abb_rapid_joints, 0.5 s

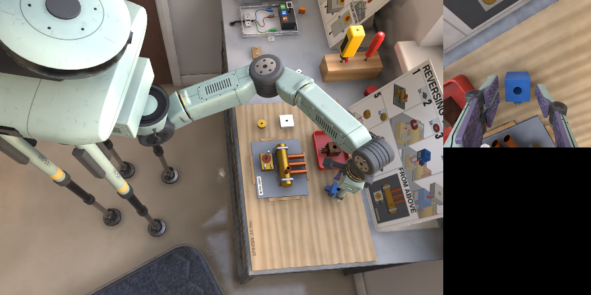R joints -32 103 81 77 79 101 147, 803 -78 60, 0 0 -100, -25 -97 0, 53. Torso joints 559. Base. Camera 510 -438 1053, -7 39 -92, 98 17 0
MoveAbsJ [-32.4,103.4,80.9,77.5,78.6,101.3,146.9], vmax, fine, tool0;
g_MoveTo 52.9;
Set_torso [559.4];
Set_base [0.0,0.0,0.0];

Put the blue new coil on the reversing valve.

MoveAbsJ [-32.7,102.8,81.3,78.2,78.9,100.6,146.2], vmax, fine, tool0;
g_MoveTo 28.9;
Set_base [-0.1,0.1,0.0];
